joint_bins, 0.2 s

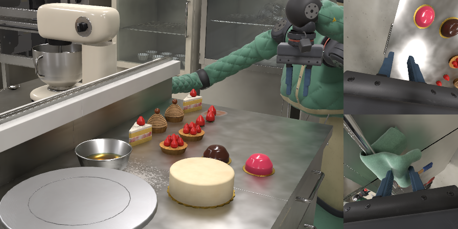R joints 43 42 -51 102 100 -44 -123, 799 -61 736, 23 89 -39, -30 -32 -90, 35. L joints 130 80 -111 85 94 -110 -125, 654 777 1077, -3 2 -100, 78 -62 -3, 32. Torso joints 504. Camera 1343 1829 1402, -30 -90 -31, -95 30 3

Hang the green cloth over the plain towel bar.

128 128 129 128 130 127 128 150 128 128 128 128 128 128 128 73 128
